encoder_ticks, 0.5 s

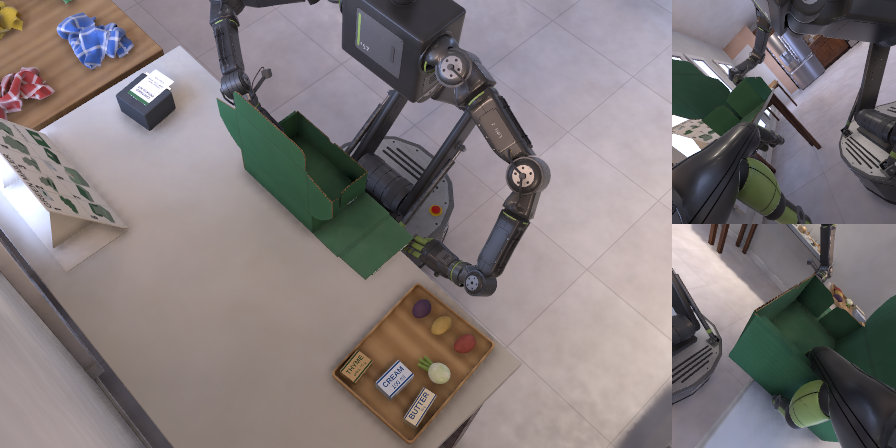R joints 67 49 -83 107 99 -56 -49, 396 -108 797, 3 0 -100, -12 99 0, 2, tips 18 39 123, 20 58 124, 3 56 123, -12 55 120, -27 56 108. L joints 45 74 -90 65 161 -82 -137, 303 407 706, 2 -46 -89, 4 89 -46, 96, tips 15 12 123, 20 -101 126, 4 -106 125, -13 -107 122, -27 -101 104. Torso joints 351. Base. Camera 1149 892 2506, -36 -35 -87, -72 70 1
2815,2610,1106,3269,3170,1407,1494,2,18,39,123,20,58,124,3,56,123,-12,55,120,-27,56,108,2562,2893,1025,2785,3882,1119,485,96,15,12,123,20,-101,126,4,-106,125,-13,-107,122,-27,-101,104,351,0,0,2048

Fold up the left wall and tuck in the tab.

2809,2610,1104,3266,3170,1412,1489,0,20,76,101,20,34,113,5,46,119,-12,52,119,-27,56,108,2544,2890,1052,2794,3871,1130,495,96,15,12,123,21,-105,124,4,-106,125,-13,-106,122,-28,-104,102,352,0,0,2048
